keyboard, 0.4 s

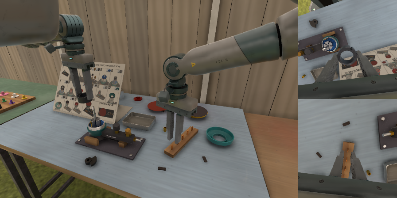R 82 367 457, 0 100 0, -74 0 67, 20. L -273 251 598, -1 100 0, -86 -1 50, 58. Base. Camera 431, -1 42 91, 100 2 0

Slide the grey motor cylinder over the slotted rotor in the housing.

L> d24 r7 s30 q16 x6
